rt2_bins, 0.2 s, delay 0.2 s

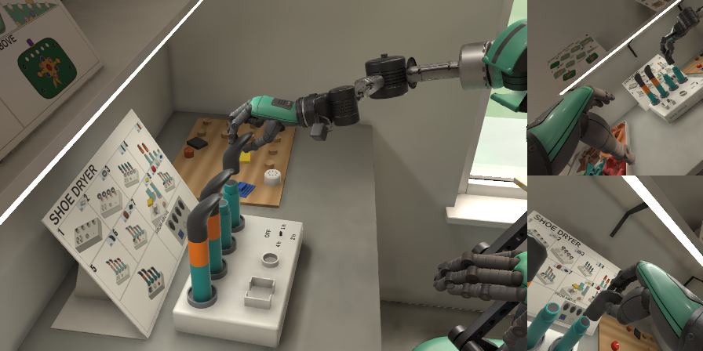R 651 -321 270, 48 -34 -81, 64 -50 59, 16, tips 15 30 124, 24 61 125, 7 61 125, -10 43 56, -22 42 51. L 553 245 312, 41 -46 -79, -52 59 -62, 96, tips 15 12 123, 21 -106 124, 4 -106 125, -13 -107 122, -28 -104 102. Base. Camera 988 580 806, -33 -77 -54, -92 39 1

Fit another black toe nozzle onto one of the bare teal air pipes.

0 140 144 125 128 128 128 252 128 128 128 128 128 128 128 128 128 128 128 128 128 128 128 128 128 128 128 128 128 0 128 128 128 128 128 128 128 128 128 128 128 128 128 128 128 128 128 128
